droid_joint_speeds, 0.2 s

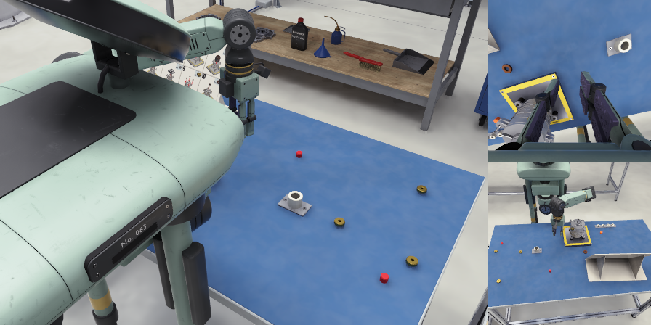R joints -83 112 59 123 54 102 -32, 542 72 183, 0 0 -100, -30 -95 0, 35. Torso joints 618. Base. Camera -223 -487 796, 65 46 -61, 58 -82 0

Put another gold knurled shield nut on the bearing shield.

[0.68, 0.20, 0.31, -0.21, 0.05, -0.24, -0.43, 0.71, 0.001, 0.000, 0.000, 0.00]
